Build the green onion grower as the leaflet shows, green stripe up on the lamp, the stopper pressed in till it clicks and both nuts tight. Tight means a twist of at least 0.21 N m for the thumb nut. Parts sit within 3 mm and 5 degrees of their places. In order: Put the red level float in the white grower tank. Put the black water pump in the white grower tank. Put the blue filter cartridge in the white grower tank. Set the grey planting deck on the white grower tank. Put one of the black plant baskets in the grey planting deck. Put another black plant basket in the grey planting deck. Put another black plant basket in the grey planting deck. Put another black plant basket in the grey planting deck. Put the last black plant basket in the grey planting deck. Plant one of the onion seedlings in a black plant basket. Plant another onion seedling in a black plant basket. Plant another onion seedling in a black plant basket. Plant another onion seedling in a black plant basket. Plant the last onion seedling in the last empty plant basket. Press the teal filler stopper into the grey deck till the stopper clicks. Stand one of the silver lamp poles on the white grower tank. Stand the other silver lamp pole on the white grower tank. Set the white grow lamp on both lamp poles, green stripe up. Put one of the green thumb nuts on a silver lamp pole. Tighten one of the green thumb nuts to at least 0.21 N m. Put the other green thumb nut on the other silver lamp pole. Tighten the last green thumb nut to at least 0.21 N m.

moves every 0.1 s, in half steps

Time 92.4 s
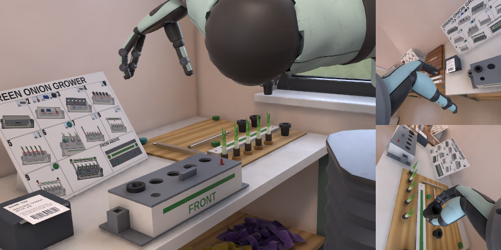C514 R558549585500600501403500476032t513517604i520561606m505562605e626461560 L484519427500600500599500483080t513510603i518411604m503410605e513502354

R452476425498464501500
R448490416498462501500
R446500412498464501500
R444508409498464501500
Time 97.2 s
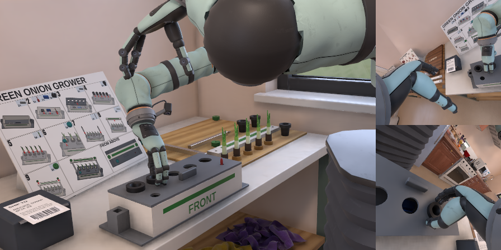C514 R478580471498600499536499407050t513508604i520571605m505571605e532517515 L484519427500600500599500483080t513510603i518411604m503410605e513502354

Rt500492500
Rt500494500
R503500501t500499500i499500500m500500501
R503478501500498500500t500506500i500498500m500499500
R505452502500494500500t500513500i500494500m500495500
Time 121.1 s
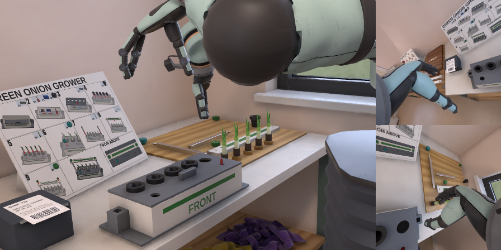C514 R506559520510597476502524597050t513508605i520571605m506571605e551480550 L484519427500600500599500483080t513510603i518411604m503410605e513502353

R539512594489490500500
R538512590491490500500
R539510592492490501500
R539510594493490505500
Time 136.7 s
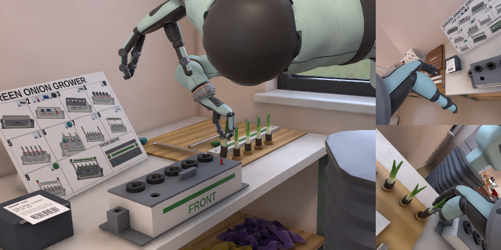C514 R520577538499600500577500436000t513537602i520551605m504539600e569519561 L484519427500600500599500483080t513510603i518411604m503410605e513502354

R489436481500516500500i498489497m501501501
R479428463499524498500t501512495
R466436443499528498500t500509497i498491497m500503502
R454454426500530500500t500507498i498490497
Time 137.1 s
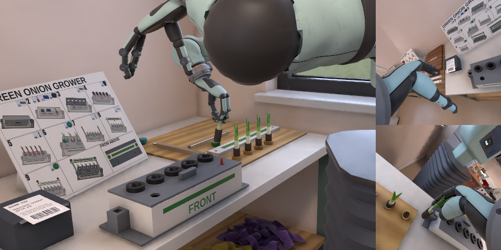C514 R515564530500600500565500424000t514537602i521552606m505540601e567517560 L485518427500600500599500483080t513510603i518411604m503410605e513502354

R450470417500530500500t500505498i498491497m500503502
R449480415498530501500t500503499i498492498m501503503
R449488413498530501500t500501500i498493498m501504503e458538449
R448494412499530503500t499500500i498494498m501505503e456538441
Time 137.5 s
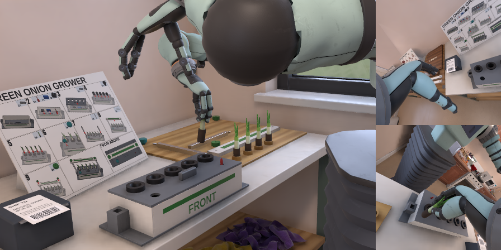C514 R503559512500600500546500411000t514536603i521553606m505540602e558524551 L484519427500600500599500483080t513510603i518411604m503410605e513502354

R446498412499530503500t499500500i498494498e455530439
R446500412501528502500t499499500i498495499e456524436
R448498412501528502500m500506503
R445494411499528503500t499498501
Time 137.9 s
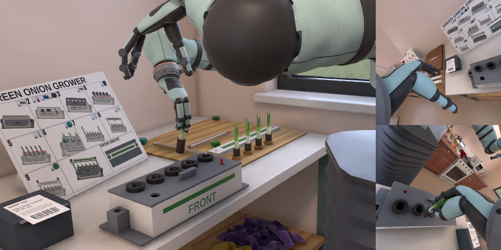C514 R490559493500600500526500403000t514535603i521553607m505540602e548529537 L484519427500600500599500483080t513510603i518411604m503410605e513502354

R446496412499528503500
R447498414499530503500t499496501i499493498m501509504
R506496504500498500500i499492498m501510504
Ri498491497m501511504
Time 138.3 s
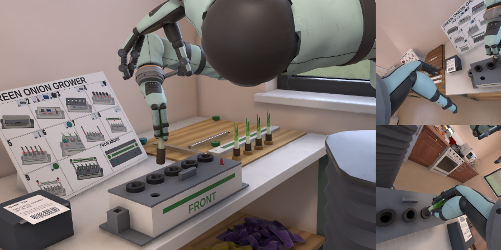C514 R483559481501600500513500401004t513531604i522553607m505543603e543529528 L484519426500600500599500483080t513510603i518411604m503410605e513502354

Ri497490497m501510504
Ri497490497m502509504
Ri497489497m502509504
Ri497488496m502510503
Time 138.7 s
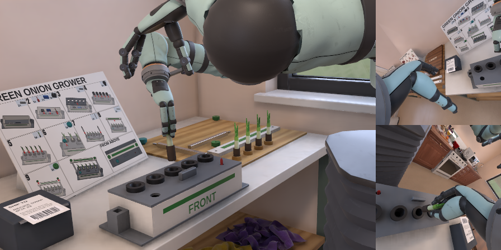C514 R484559483500600500516500401006t513530604i522553607m505546605e544529530 L485518427500600500599500483080t513510603i518411604m503410605e513502354

Ri496487496m502510503
Ri496487495
R503498501i496486495
Ri496485495m502510504
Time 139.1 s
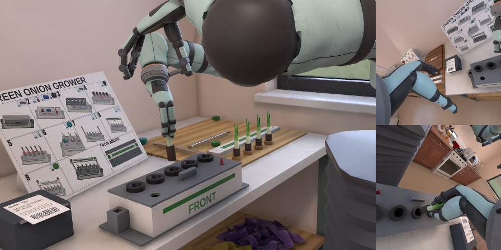C514 R484559483500600500516500401006t513530604i522551606m505547605e544529530 L484519427500600500599500483080t513510603i518411604m503410605e513502353

Ri495486495
Ri495486494
hold
Ri500501500m499498499
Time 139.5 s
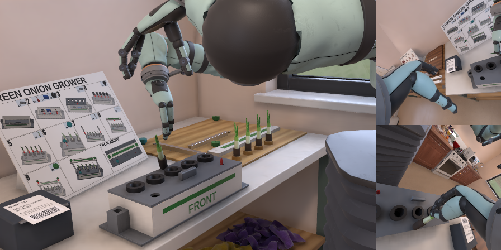C514 R484559483500600500516500401005t512530605i517538601m507556608e544529530 L484519427500600500599500483080t513510603i518411604m503410605e513502353

Ri502508504m498493498
Ri502509504m499492497
Ri502506502
Rt500501500
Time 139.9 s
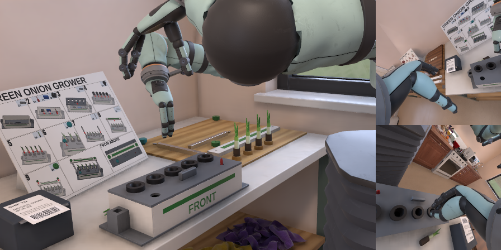C514 R484559483500600500516500401005t512530605i519547605m506549606e544529530 L484519427500600500599500483080t513510603i518411604m503410605e513502353

Ri501501500
hold
hold
hold
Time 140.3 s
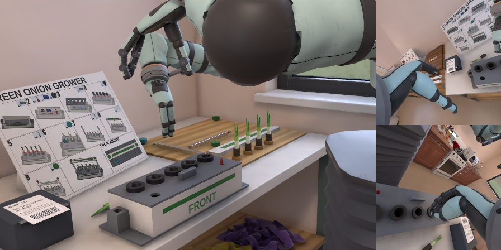C514 R484559483500600500516500401004t512531605i520548605m506548605e544529530 L484519427500600500599500483080t513510603i518411604m503410605e513502353

hold
hold
hold
hold
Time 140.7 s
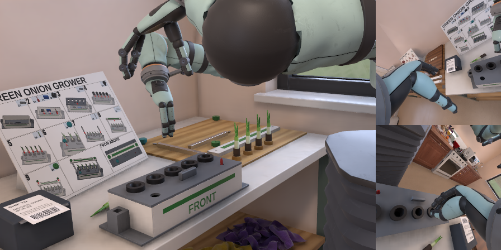C514 R484559483500600500516500401004t512531605i520548605m506548605e544529530 L484519427500600500599500483080t513510603i518411604m503410605e513502353

R504482500
R504468500
R502462499
R501460497
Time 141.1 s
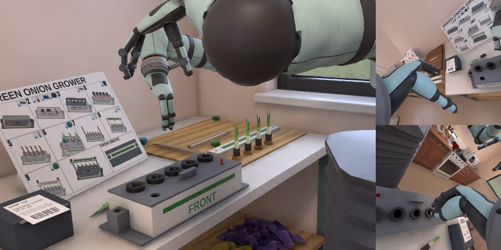C514 R484554483500600500516500401004t512531605i520548605m506548605e543527531 L484519427500600500599500483080t513510603i518411604m503410605e513502353

R502466499
R503478501
R502488499
R502494499
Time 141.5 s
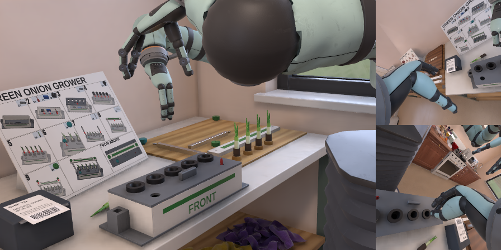C514 R484549483500600500516500401004t512531605i520548605m506548605e542524531 L484519427500600500599500483080t513510603i518411604m503410605e513502353

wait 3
R503498501
R503498503
R503498503
hold
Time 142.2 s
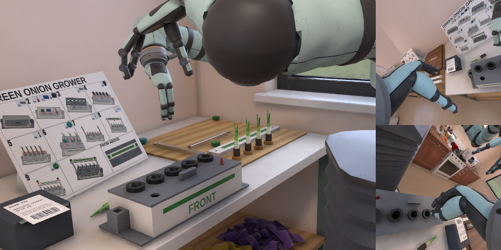C514 R484549484500600500516500401004t512531605i520548605m506548605e542524531 L484519427500600500599500483080t513510603i518411604m503410605e513502353

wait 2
Rt500496501i500506502m499497498
Rt500483502i500520503m498490487
Rt500469501i497532501m499486471
Rt500464498i493534497m501492464
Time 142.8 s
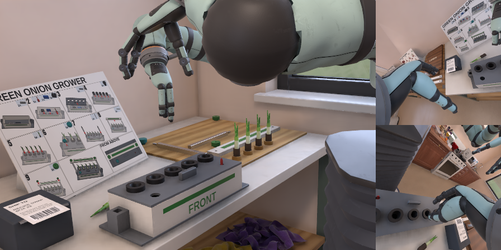C514 R484549484500600500516500401022t512517607i520565608m504538592e542524531 L484519427500600500599500483080t513510603i518411604m503410605e513502353

Rt500472497i494524496m501499471
Ri495512497
hold
hold
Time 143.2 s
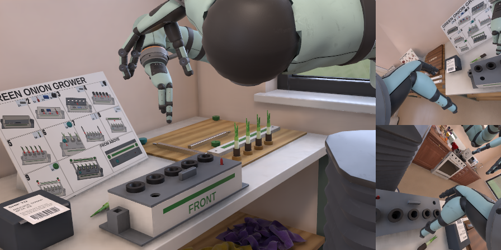C514 R484549484500600500516500401060t513490603i513589604m505537563e542524531 L484519427500600500599500483080t513510603i518411604m503410605e513502353

hold
hold
B505503505
B516511516
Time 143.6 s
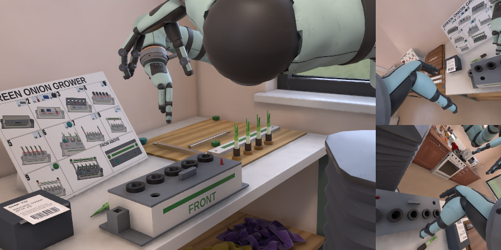C514 R484549483500600500517500401061t512489603i513589604m505537563e540524531 L484518426500600500599500484080t513510603i518411604m503410605e512502353

B528520529
B537526538
B541529542
B540529541
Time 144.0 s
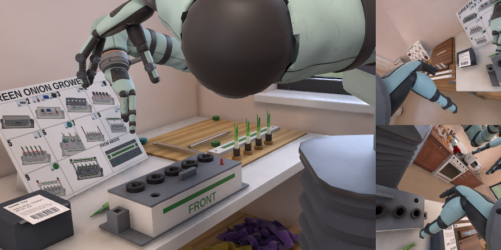C514 R462549461501600500527500404061t512489603i513589604m505537563e514524514 L469519405500600500600500495080t513510603i518411604m503410605e506503335

B534524535
R518490507 B523516524
hold
hold
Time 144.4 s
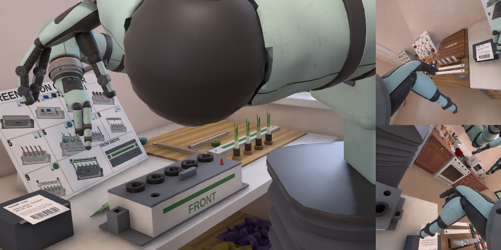C514 R449550444501600501534500406061t512489603i513589604m505537563e498525504 L459519387500600501600500502080t513510603i518411604m503410605e502501322

hold
hold
hold
hold
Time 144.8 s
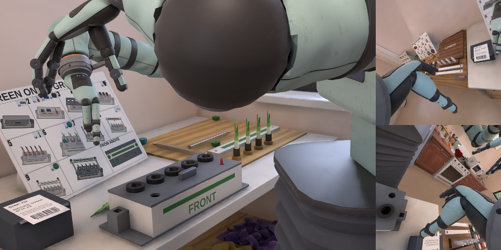C514 R451549446500600500534500406061t512489603i513589604m505537563e498524503 L462518390500600500600500502080t513510603i518411604m503410605e502502323

hold
hold
hold
hold
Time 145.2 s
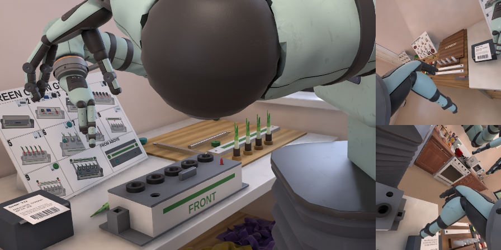C514 R450549445500600500534500406061t512489603i513589604m505537563e498524503 L461519389500600500600500502080t513510603i518411604m503410605e502502323

hold
hold
hold
R501498493499500503500
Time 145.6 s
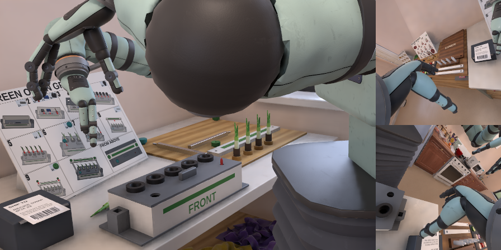C514 R450549445500600500534500406061t512489603i513589604m505537563e498524503 L461519389500600500600500502080t513510603i518411604m503410605e502502323

R501498487495498504500e498498496
R502500479492496506500e497494497
R500500471491496509500e497494497
R497502460488496512500e496494495
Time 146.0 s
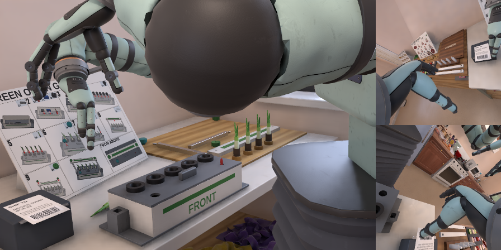C514 R449550441496600495536497407061t512489603i513589604m505537563e498524503 L461518390500600500600500502080t513510603i518411604m503410605e502502323

R498502451483498512500e495496493
R498500442479498512500e497496493
R499498435474500511500e495494493
R501496428470504511500e496494495
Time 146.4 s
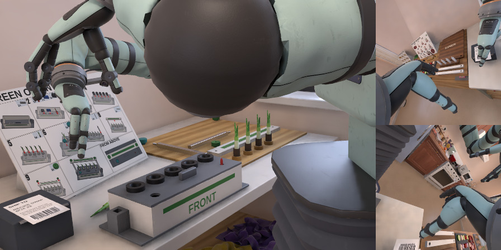C514 R448551427488597480538486409061t512489603i513589604m505537563e497522501 L461519389500600500600500502080t513510603i518411604m503410605e502502323

R504492424466508508500e496494495
R503490422465514505500e498494495
R501490423463520501500e497494493
R497490429462526499500e498494495
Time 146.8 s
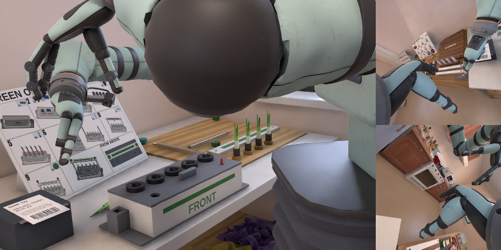C514 R448549410481589459530465411061t512489603i513589604m505537563e496520500 L461519389500600500600500502080t513510603i518411604m503410605e502502323

R490494439463534495500e496494495
R482500449465542489500e496494495
R472508466468548486500e496496495
R461516487473556484500e496492495
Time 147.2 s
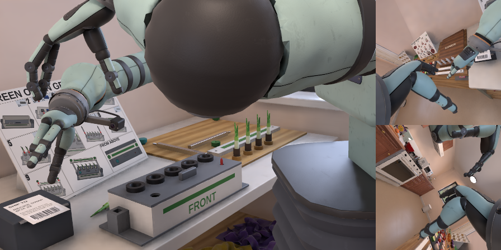C514 R443549398472578444500442419061t512489603i513589604m505537563e494518499 L461519389500600500600500502080t513510603i518411604m503410605e502502323

R450524507479564481500
R441528530482572479500e497492499
R436530557488580477500e496488500
R432530583493586475500e496484502
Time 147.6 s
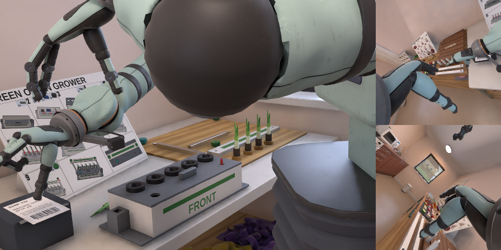C514 R429556404457577453451436441061t512489603i513589604m505537563e494515499 L461519389500600500600500502080t513510603i518411604m503410605e502502323

R438532602499588474500e496480502
R454532614505586472500e494478501
R475532622511584471500e495476502
R498530623519578468500e496476502
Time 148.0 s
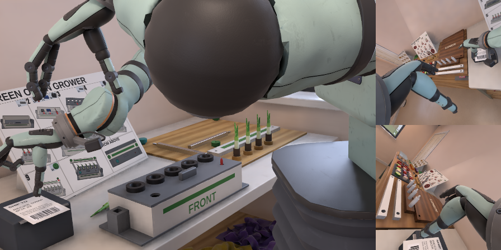C514 R418564429454587484414452485061t512489603i513589604m505537563e493511501 L461519389500600500600500502080t513510603i518411604m503410605e502502323

R518528619524570465500e496478500
R537524613528562466500e495478498
R550518603531554467500e495480498
R558508590533548466500e496482495
